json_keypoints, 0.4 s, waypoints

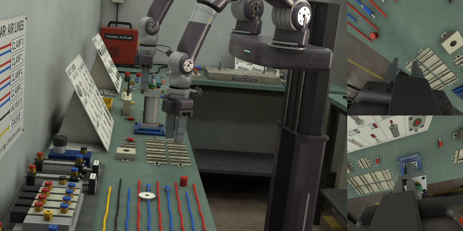R 476 -100 181, 0 0 -100, -25 -97 0, 12. L 473 340 111, 0 0 -100, 34 -94 0, 39. Base. Camera 931 1868 543, -27 -93 -22, -96 26 9
{"right": {"points": [476.1, -100.8, 301.3, 480.1, -84.9, 181.4, 472.0, -115.8, 181.2]}, "left": {"points": [472.6, 340.2, 230.7, 482.6, 312.1, 110.8, 462.6, 367.2, 110.5]}, "base": [0.0, 0.0, 0.000]}

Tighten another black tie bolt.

{"right": {"points": [477.0, -97.4, 301.3, 471.8, -75.7, 181.2, 482.1, -120.1, 181.4]}, "left": {"points": [472.9, 338.5, 231.0, 482.9, 310.6, 111.1, 462.9, 365.7, 110.9]}, "base": [-0.2, -0.9, 0.000]}
